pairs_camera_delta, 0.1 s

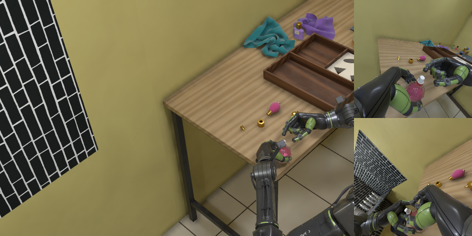R 392 61 1882, -70 67 -27, -67 -46 59, 16, tips 15 25 124, 15 69 126, 6 43 75, -10 40 67, -21 39 59. L 370 123 1908, 73 9 68, 53 54 -65, 49, tips 15 -14 124, 24 -77 125, 6 -80 125, -10 -43 56, -22 -42 51. Base. Camera 1484, -12 -71 -69

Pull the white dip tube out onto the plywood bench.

R: position x=-1 y=+1 z=+0 grip=-1 thumb thumb_x=+0 thumb_y=+1 thumb_z=+0 index index_x=+0 index_y=-1 index_z=+0 middle middle_x=+0 middle_y=-1 middle_z=+0 ring ring_x=+0 ring_y=+0 ring_z=+0 little little_x=+0 little_y=+0 little_z=+0 | L: position x=+0 y=+0 z=+0 grip=-15 thumb thumb_x=+2 thumb_y=-27 thumb_z=-6 index index_x=-1 index_y=+12 index_z=-2 middle middle_x=+0 middle_y=+14 middle_z=-3 ring ring_x=+0 ring_y=+0 ring_z=+0 little little_x=+1 little_y=+1 little_z=+1 | base forward=+0 left=+0 turn_left=+0.0
